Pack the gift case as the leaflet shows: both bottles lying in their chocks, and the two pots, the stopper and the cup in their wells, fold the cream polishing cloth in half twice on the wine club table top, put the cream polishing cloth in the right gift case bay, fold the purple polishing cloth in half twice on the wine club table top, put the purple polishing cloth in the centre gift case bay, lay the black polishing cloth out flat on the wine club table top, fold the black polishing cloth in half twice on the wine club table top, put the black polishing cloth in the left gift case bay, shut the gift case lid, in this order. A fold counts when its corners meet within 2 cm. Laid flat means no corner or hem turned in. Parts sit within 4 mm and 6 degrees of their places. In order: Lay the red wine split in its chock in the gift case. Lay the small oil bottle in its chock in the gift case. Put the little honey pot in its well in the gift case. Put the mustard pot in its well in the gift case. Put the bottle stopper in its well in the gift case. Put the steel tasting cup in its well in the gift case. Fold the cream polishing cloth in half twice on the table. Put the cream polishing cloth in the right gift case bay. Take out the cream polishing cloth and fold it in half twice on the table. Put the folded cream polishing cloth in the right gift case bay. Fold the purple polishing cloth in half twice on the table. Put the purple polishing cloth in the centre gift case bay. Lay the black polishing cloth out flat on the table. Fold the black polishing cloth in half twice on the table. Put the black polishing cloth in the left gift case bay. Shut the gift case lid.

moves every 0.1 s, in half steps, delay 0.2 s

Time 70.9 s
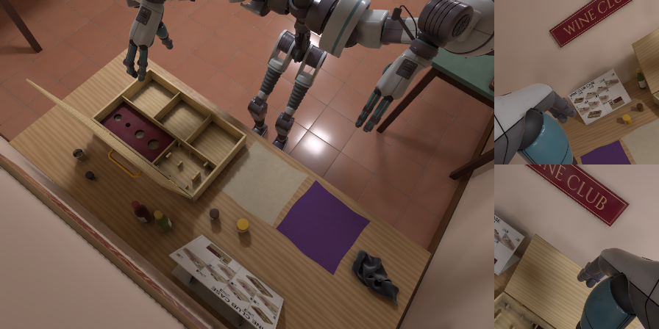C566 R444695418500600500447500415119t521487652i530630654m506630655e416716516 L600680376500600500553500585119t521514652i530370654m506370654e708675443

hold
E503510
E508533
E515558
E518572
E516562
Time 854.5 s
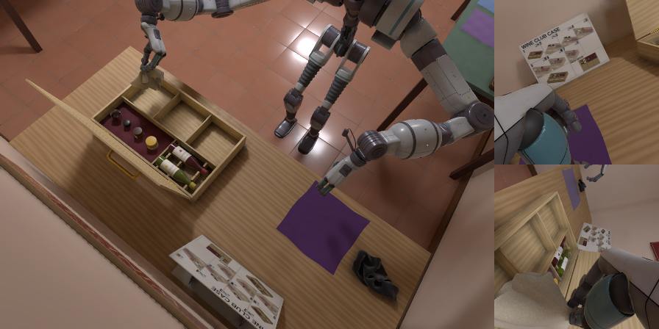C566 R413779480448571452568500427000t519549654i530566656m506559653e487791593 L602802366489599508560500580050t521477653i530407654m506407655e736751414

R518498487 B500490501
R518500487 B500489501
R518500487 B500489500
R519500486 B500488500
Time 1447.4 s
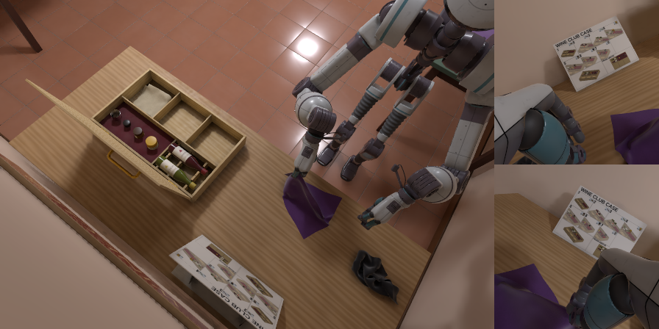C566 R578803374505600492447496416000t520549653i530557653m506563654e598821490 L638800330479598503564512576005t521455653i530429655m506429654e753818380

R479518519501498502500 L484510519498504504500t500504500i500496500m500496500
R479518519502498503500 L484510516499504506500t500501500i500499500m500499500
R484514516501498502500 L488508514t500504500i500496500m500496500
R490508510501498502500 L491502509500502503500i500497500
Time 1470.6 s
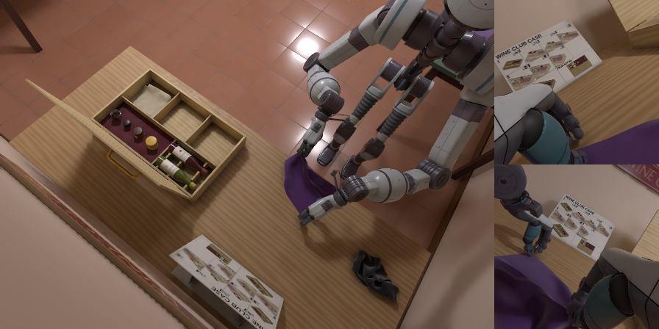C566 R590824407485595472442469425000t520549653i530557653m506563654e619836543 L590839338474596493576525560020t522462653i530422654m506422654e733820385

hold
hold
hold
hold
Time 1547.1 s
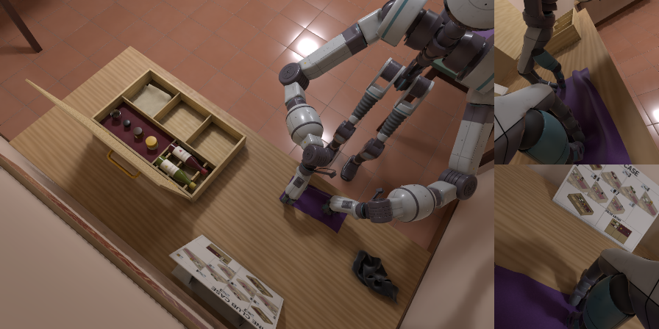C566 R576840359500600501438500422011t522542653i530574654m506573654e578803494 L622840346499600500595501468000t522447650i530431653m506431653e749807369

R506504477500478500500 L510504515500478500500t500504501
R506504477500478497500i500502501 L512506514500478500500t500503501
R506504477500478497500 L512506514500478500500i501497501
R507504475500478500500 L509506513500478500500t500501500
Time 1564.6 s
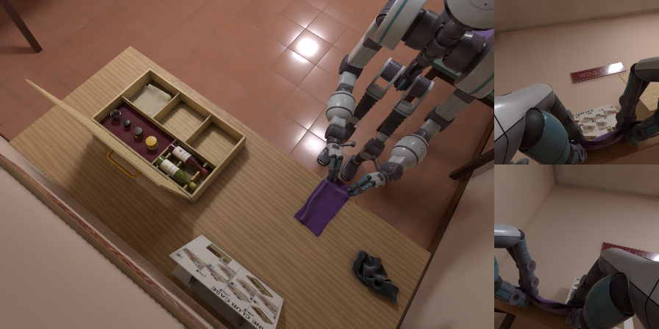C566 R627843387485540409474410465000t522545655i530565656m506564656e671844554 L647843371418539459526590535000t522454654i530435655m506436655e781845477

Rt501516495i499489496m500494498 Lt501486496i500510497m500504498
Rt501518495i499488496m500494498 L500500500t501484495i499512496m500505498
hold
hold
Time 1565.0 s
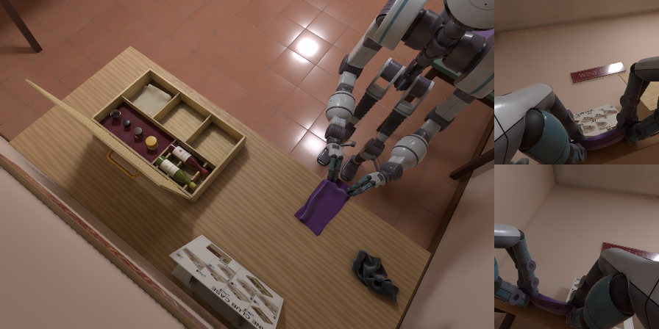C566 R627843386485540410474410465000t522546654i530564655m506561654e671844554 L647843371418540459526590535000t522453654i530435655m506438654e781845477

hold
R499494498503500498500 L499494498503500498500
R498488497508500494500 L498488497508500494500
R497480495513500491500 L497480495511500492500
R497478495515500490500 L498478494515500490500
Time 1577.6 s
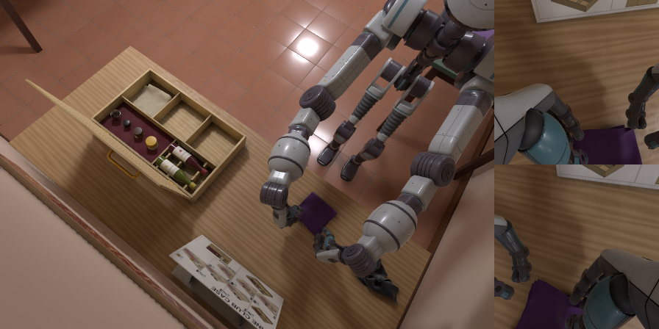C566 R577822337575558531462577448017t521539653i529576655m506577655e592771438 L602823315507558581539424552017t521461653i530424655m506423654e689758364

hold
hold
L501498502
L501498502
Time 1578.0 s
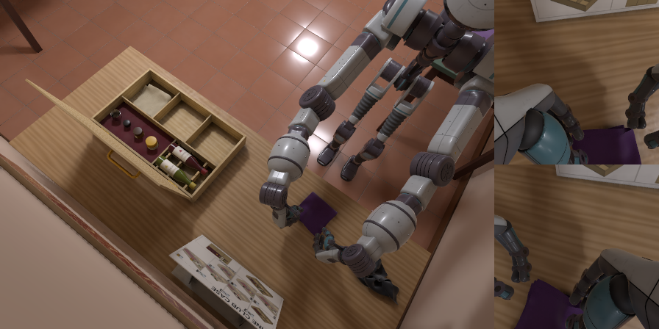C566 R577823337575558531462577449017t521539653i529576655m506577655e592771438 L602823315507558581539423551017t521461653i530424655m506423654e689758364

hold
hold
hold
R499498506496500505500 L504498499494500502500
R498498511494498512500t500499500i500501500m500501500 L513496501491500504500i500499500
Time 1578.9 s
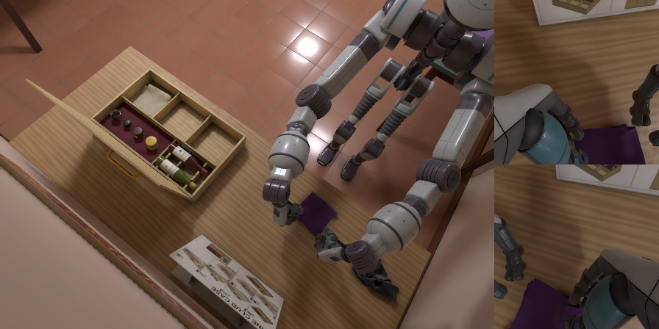C566 R577823338570565530458572445018t521539654i529577655m506577655e589776444 L604823315506563577541428556017t521461653i530423655m506423654e701766360

R498498521485492520500t500498500i500502500m500502500 L524494503482504510500
R498500521486492522500t500499500i500501500m500501500 L525494504482502510500t500501500i500499500m500499500
R499500520486494522500t500498500i500502500m500502500 L525494504482502510500
R501498519486494522500m500501500e478520549 L525492504482504510500
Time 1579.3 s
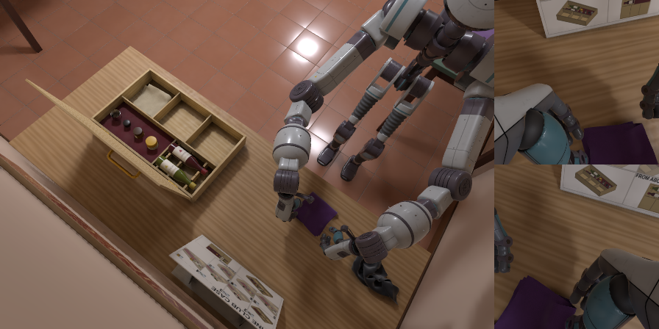C566 R576823342556578526450557435020t521538654i529578655m506578655e584784455 L609822316503574567547440564019t521462653i530423655m506423654e717775356

R502504520488494521500m500502500 L525494504480504509500i500499500
R503506522488494521500m500501500 L525496507480502509500t500501500i500499500m500499500
R508512521488496521500t501499500i500501500m500501500 L523498508480502509500
R509514520489496522500 L523498508480502509500i500499500m500499500
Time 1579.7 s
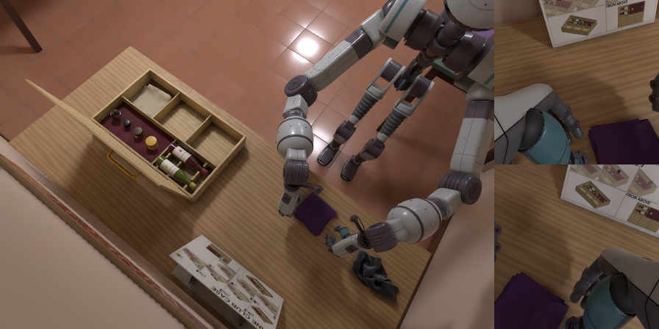C566 R575823346541589520445542428024t521536654i529580655m506580655e580789466 L614820316499583556552453571020t521462653i530422655m506422654e730780355

R509518520489498522500t500498500i500502500m500501500 L523498508480502509500t500501500m500499500
R508516519489498522500t500499500i500501500 L523500508480502509500i500499500m500499500
R508520521489498522500t500499500i500501500m500501500 L524502510480502509500t500501500i500499500m500499500
R509518520489496522500m500501500 L522500511480502509500t500501500i500499500m500499500
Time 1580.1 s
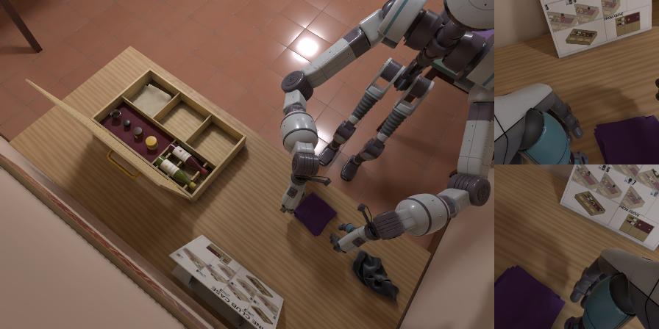C566 R576826350526596513441526423026t521535654i530581655m506581655e578794476 L618820317494590542555468577022t521463653i530421655m506421654e742784355

R509518520489498522500t500499500i500501500m500501500 L524500510480502509500i500499500m500499500
R510518518488498521500m500501500 L521498510480502509500t500501500i500499500
R508518514490498517500 L519500506483500507500t500501500i500499500m500499500
R505520511494498512500 L516502506487500506500i500499500
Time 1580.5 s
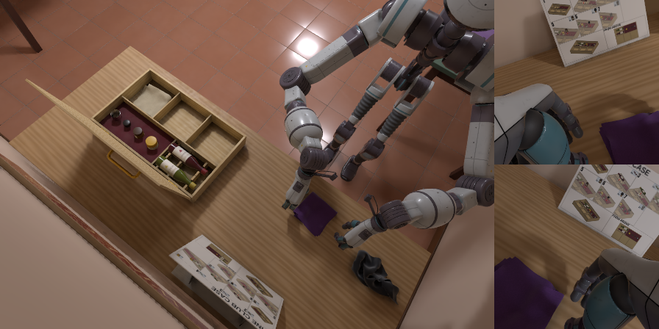C566 R577830354510599505440510421028t521534654i530582655m506582655e577799485 L623820318488595528558484580025t521464653i530420655m506420654e753788356

R503518505 L513504505492500506500t501502500i500499500m500499500
R501522502 L511504505493500505500i500499500
R502520499 L509502503495500503500i500498500m500498500e521500502
R502520499 L506502505495502503500t500501500i500499500e518498502
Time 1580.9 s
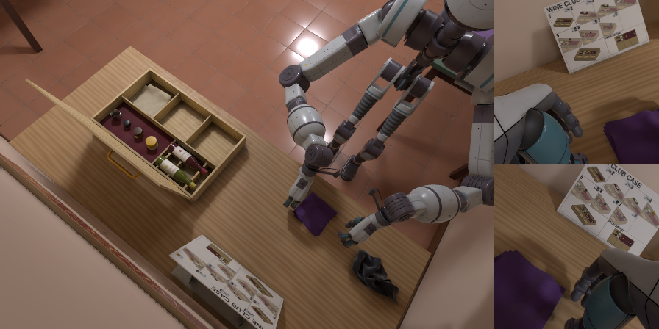C566 R578834356501600500440500420029t521534654i530582655m506583655e578802490 L626820319484597518559495581027t521465653i530419655m506419654e761790357

R502514499 L507502503495500503500
R500508500
R500504500 L503502500
hold
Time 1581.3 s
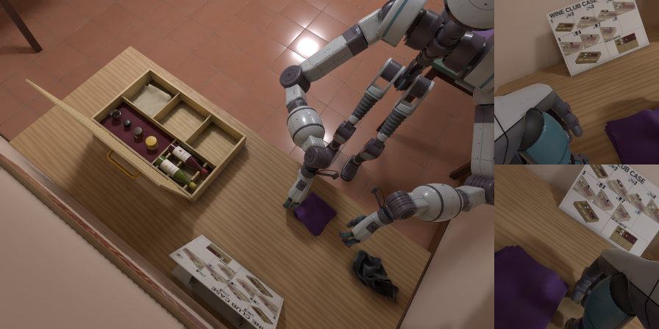C566 R578837356501600500440501420029t521534654i530582655m506583655e579803490 L627821320481597514559500581030t522467653i530417655m506417655e765790358

hold
hold
R505500497
R508500494
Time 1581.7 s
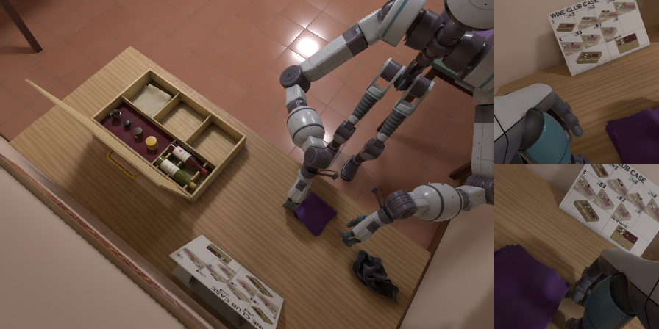C566 R578838356501600500440501420029t521534654i530582655m506583655e579803490 L628821320481597514559500581030t522467653i530417655m505417655e765791358

R510500493
R509500491
R510498493
R508498494
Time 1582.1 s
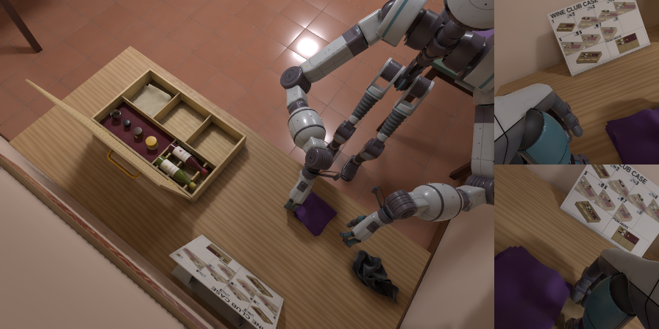C566 R580838355501600500440501420029t521534654i530582655m506583655e580803489 L628821320481597514559500581030t522467653i530417655m505417655e765791358

R507500495
R508502494e498496494
R508502494
R507500493
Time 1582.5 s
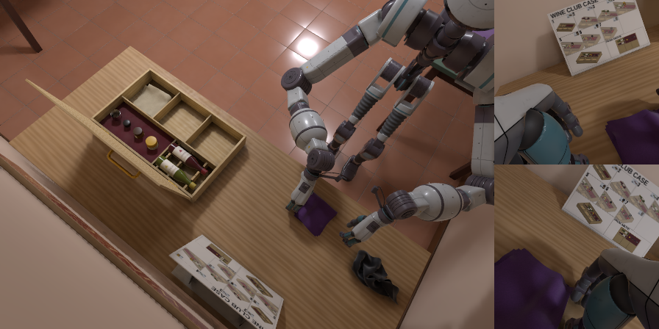C566 R581838353501600500440500420029t521534654i530582655m506583655e580804488 L628821320481597514559500581030t522467653i530417655m505417655e765791358

R507500493
R508498494
hold
hold
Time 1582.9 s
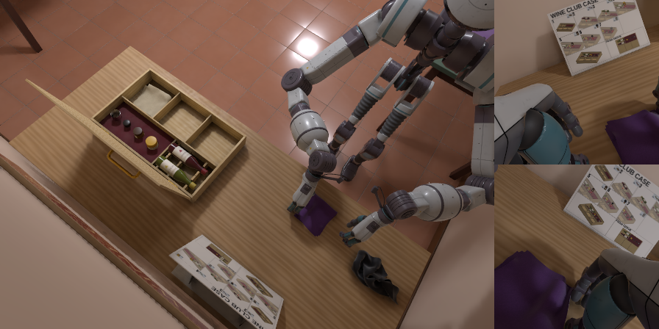C566 R583838352501600500440500420029t521534654i530582655m506583655e580803486 L628821320481597514559500581030t522467653i530417655m505417655e765791358

hold
L493502500498502501500
L484504499498504504500
L476506497496508505500
L472506495496508505500
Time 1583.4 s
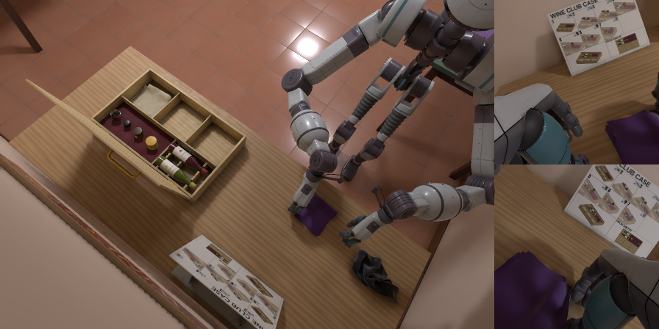C566 R583838352501600500440500420029t521534654i530582655m506583655e581803486 L627821320481597514559500581030t522467653i530417655m505417655e765791358

L468506496496508505500
L468506496496508508500
L468506496496510508500
L471506493495508506500
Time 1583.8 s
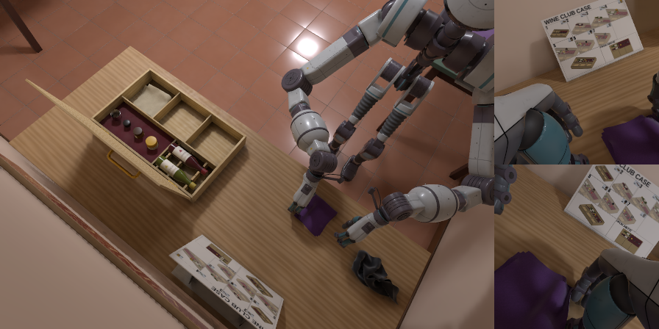C566 R583838352501600500440500420029t521534654i530582655m506583655e581803486 L622822319478597513563504577030t522467653i530417655m506417655e761792359

L469506495495508506500
L468508496496508508500
L469508495497508507500
L471506493496508505500
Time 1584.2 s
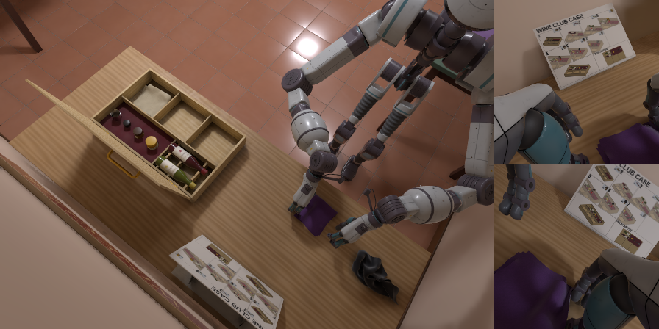C566 R583838352501600500440500420029t521534654i530582655m506583655e581803486 L615824318475596511568510573030t522467653i530417655m506417655e757793359

L469504495495508506500
L468508496495508506500
L469512497496510508500
L472514498496510508500
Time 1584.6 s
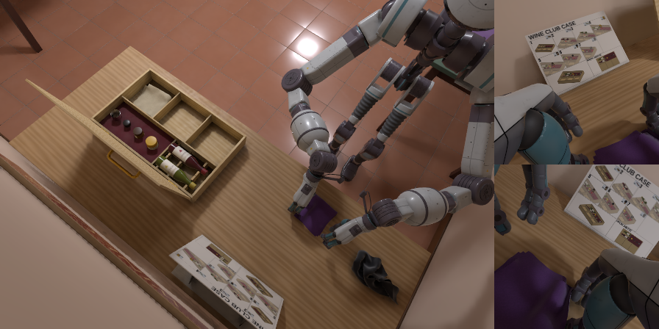C566 R583838352501600500440500420029t521534654i530582655m506583655e581803486 L608825317471595510572514568030t522467653i530417655m506417655e753794360

L474518501495510506500
L475520503495508506500
L476520504495508506500
L478522503496510508500
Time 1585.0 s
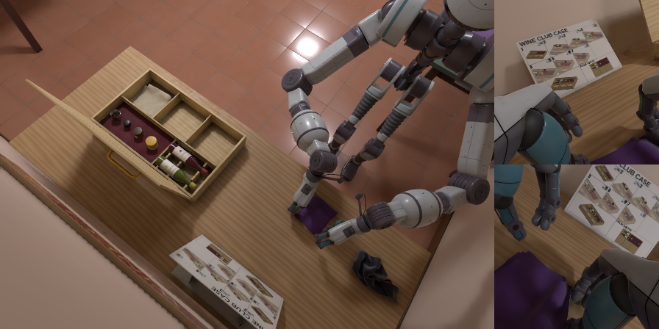C566 R583838352501600500440501420029t521534654i530582655m506583655e581803486 L602828316468594509576520562030t522467653i530417655m506417655e749795360

L475522503496510508500e488502501
L475522503496508505500
L480516502496506505500
L487512502498506504500
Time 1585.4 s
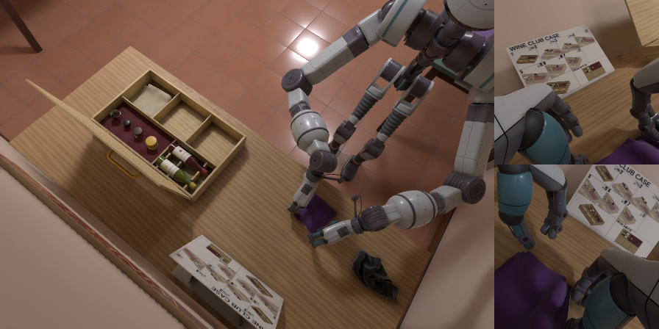C566 R583838352501600500440500420029t521534654i530582655m506583655e581803486 L597832317464593509579525556030t522467653i530417655m506417655e747796361

hold
hold
hold
hold
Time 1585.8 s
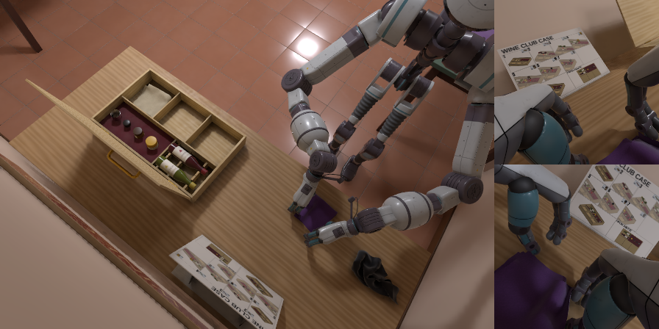C566 R583838352501600500440500420029t521534654i530582655m506583655e581803486 L594835318462592508580528553030t522467653i530417655m506417655e744796362

R500500497
R504504492
R507506485
R506510488
R503510493
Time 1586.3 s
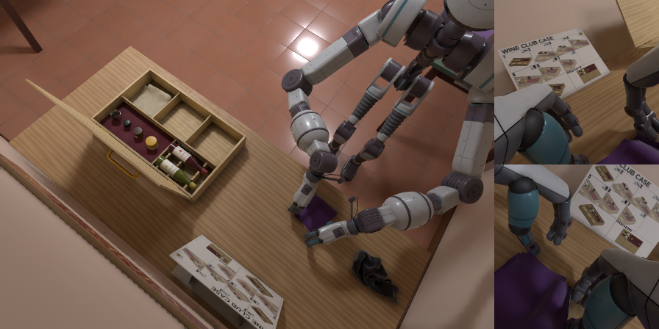C566 R584838351501600500440500420029t521534654i530582655m506583655e581803485 L594834318462592508580528553030t522467653i530417655m506417655e745796362

R500510497
hold
R500504500
Ri500501500
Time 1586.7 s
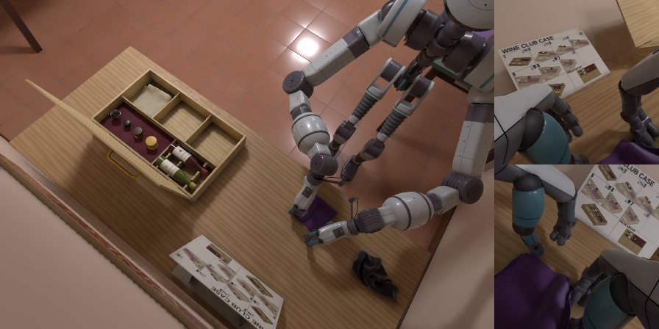C566 R584840349501600500440501420029t521534654i529582654m506583655e582804484 L594835318462592508580528553030t522467653i530417655m506417655e745796362

hold
Rt500499500
Ri501502501
R500502500
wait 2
L500502500
L500510500
L500518500
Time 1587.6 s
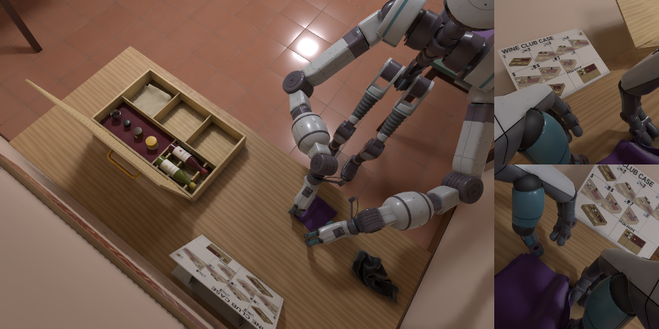C566 R584840350501600500440500420030t521533653i530583655m506583655e582804484 L594834318462592508580528553030t522467653i530417655m506417655e745796362

Ri500502500 L500518500
L500512500
L500506500
L500504500
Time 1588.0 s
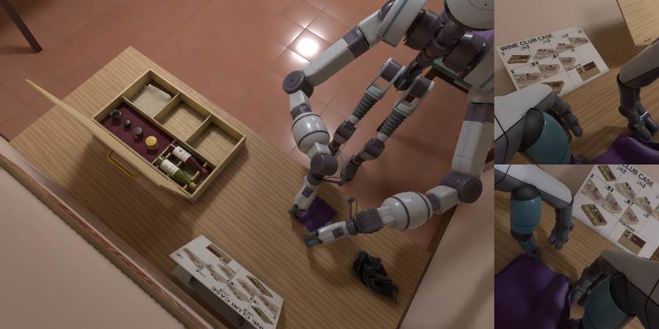C566 R584840349501600500440500420030t521533653i530583655m506583655e582804484 L594837318462592509580528553030t522467653i530417655m506417655e744797362

hold
L499504498
Ri499501500
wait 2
Ri500501500 L500502500
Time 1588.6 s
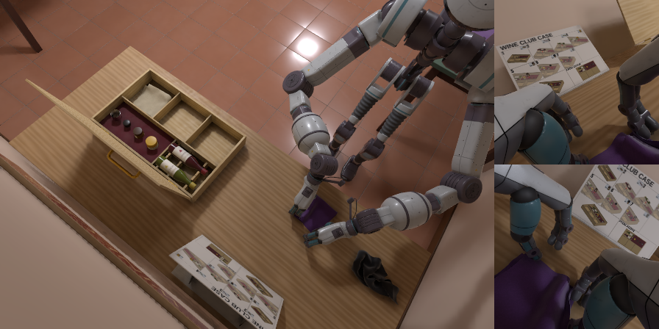C566 R585840350501600500440500420030t521533653i529583654m506583655e582804484 L594838318462592509580528553030t522467653i530417655m506417655e744798363

hold
Lt499501500
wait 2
Ri501500501
L502502499
L505502497
L507502495t499502500
Ri500501500 L508502497
L508502497
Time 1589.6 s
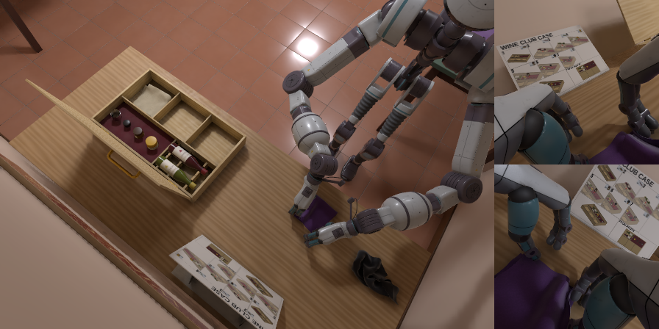C566 R584840350501600500440500420030t521533653i530583655m506583655e582804484 L595838317462592509580528553029t522466653i530417655m506417655e745798362

L509502496
L507504495
L505504497t498502500
Ri499501500
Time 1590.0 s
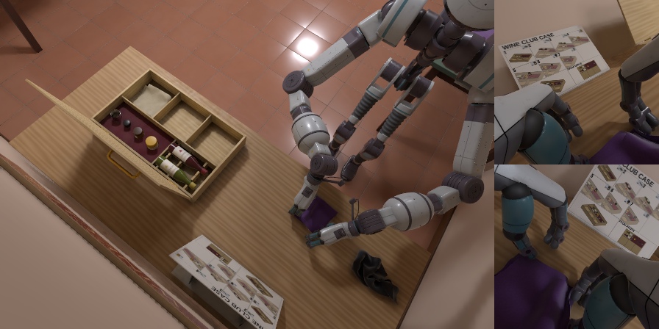C566 R584840349501600500440500420030t521533653i530583655m506583655e582804484 L597838317462592508580528553030t522467653i530417655m506417655e746798362

hold
hold
R499500498 L500500497
R498498501 L499494496
R495494503 L498488494t498503501
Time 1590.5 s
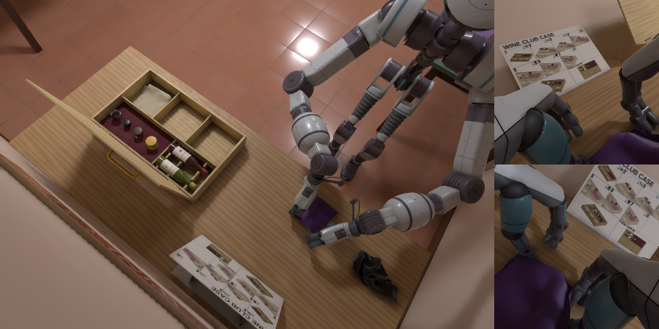C566 R585840349501600500440500420030t521533653i529583655m506583655e582804484 L597838317462592509580528553029t522467653i530417655m506417655e747798362

R492490506 L498480490t500501501
R485484510i501500500 L500476483t501499500
R483482514 L504476478
R483478514i500499500 L507482475
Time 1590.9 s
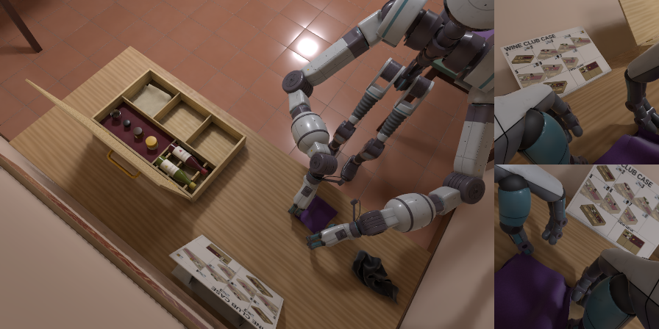C566 R583838350501600500440500420030t521533653i529584655m506583655e582804484 L597835315462592508580528553032t520469654i530417655m506417655e747797362

R487478509 L510486476t501499500
R493484505 L506492484
R498494501 L503498493
hold
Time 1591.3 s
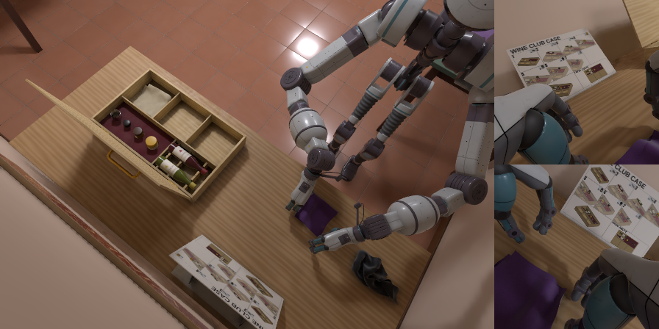C566 R580834353501600500440500420030t521533653i530583655m506583655e579802487 L598832310462592508580528553030t521467653i530417655m506417655e747794360

hold
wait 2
R500498500 L503500508502498499500
R497498502499500498500 L506500515503494500500
R495496503498500497500 L512500524503492500500
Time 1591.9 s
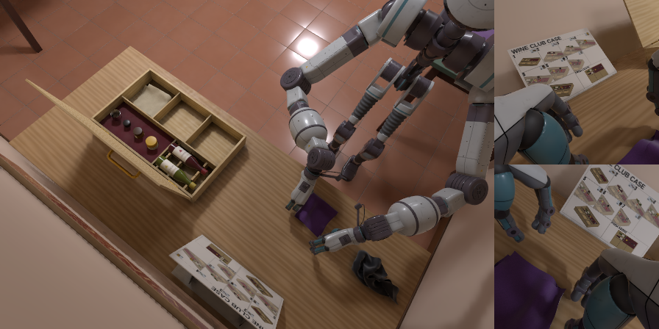C566 R580834353501600500440501420030t521533653i529583655m506583655e579802486 L598832310462592508580528553030t521467653i530417655m506417655e747793360

R495496503497500495500 L515500529504490499500
R495494503497500495500 L516498530506488498500
R493496505497500495500 L516500530506488498500
R493498505497500495500 L515502531506490498500
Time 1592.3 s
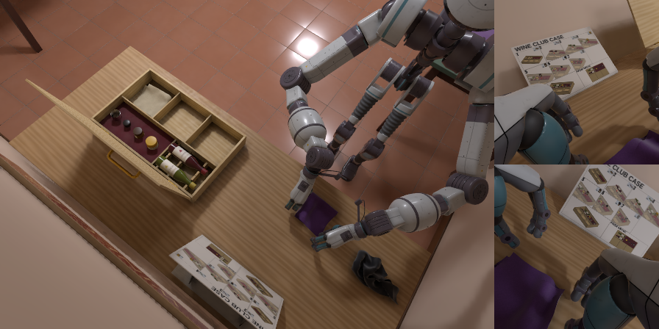C566 R580833353503600499440501420030t521533653i529583655m506583655e579802488 L600831314462592509577527558030t521467653i530417655m506417655e750796361

R495498503497500495500 L513502532504490499500
R495496503495500496500 L512500531504490499500e517512510
R495496503495500496500 L512504531506490498500
R495498503498500497500 L511504526504492499500
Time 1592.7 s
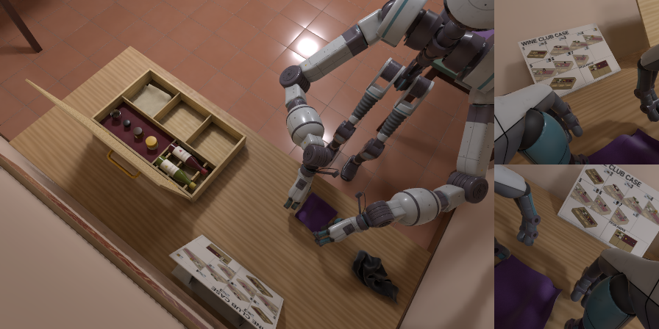C566 R578832354506600496440501420030t521533653i529583655m506583655e578802490 L603831320462592509572524565030t521467653i530417655m506417655e753800364

L512512524503494498500
R498500501499500498500 L508512514
L502512510
L502516510
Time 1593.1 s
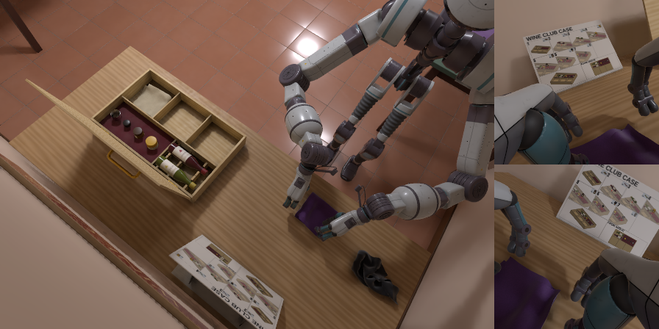C566 R578832354508599494440500420030t521533653i529583655m506583655e578802491 L606833326462592510568521570030t521467653i530417655m506417655e756803366

L503516508
L502514503
L499510498
L495506496
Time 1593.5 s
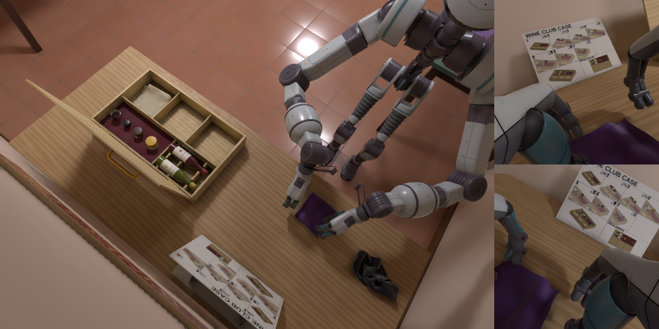C566 R578831354509599494440500420030t521533653i529583655m506583655e578802492 L607835328462592510568521570030t521467653i530417655m506417655e757805368

L494502495
L494500495
L494500492
L494500492
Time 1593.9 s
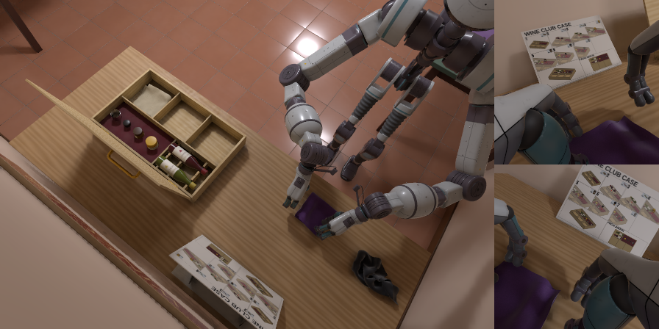C566 R578831354509599494440500420030t521533653i529583655m506583655e578802492 L606837328462592510568521570030t521467653i530417655m506417655e756805368

L495500489
L496502491
L494502492
L497502495
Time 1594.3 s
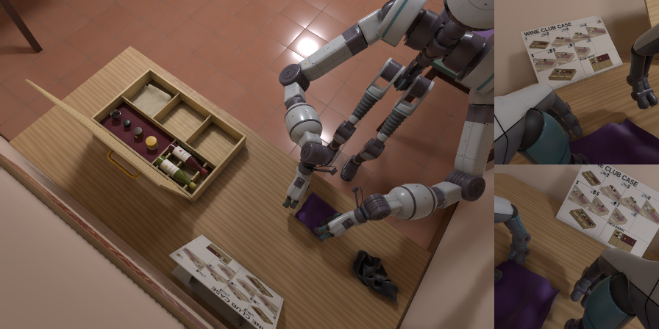C566 R578831354509599494440500420030t521533653i529583655m506583655e578802492 L605837326462592510568521570030t521467653i530417655m506417655e755805367

L498502497
hold
hold
hold
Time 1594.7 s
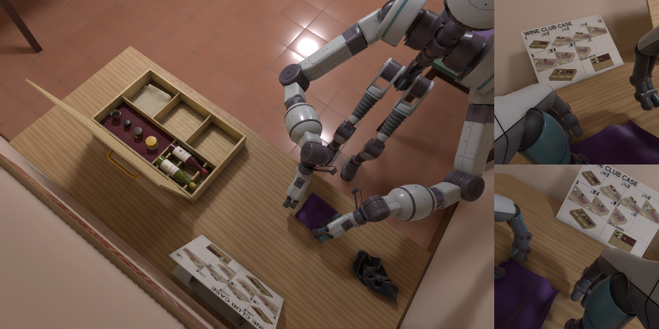C566 R578831354509599494440500420030t521533653i529583655m506583655e578802492 L604837325462592510568521570030t521467653i530417655m506417655e754804367

L499502498
L498502497
L497502495
L497500495
L495500493
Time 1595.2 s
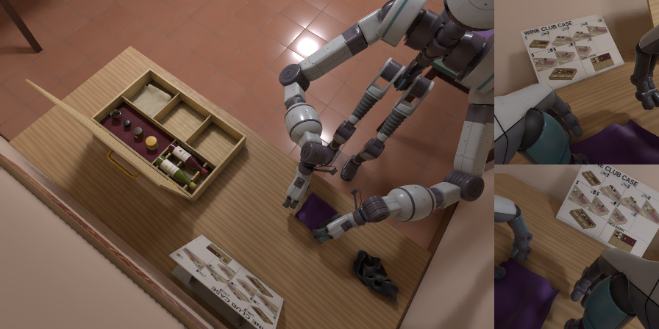C566 R578831354509599494440500420030t521533653i529583655m506583655e578802492 L604838324462592510568521570030t521467653i530417655m506417655e753804367

L494500495
L494500495
L494500495
hold
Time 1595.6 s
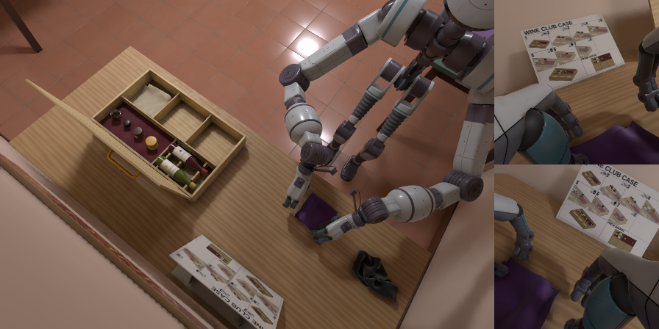C566 R578831354509599494440500420030t521533653i529583655m506583655e578802492 L603838323462592510568521570030t521467653i530417655m506417655e752804367

hold
hold
L502488499t500502500i500498500m500499500
L503476500
L506472505500500497500t500505500i500495500m500495500
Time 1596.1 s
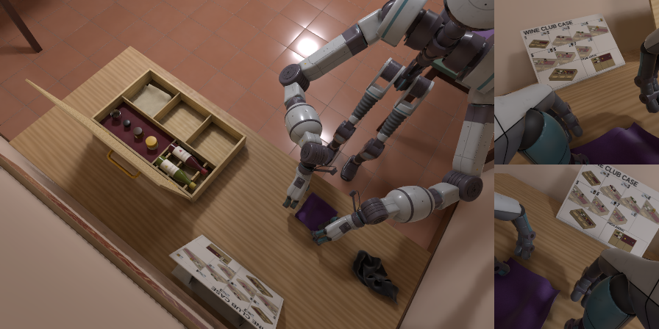C566 R578831354509599494440500420030t521533653i529583655m506583655e578802492 L602838322462592510568521570030t521467653i530417655m506417655e751804367

L509478513499500491500t500501500i500499500m500499500
L514486520498500487500t500504500i500496500m500496500
L516494523497502485500t500501500i500499500m500499500e504484488
L518500526497502482500t500505500i500496500m500495500e504484488
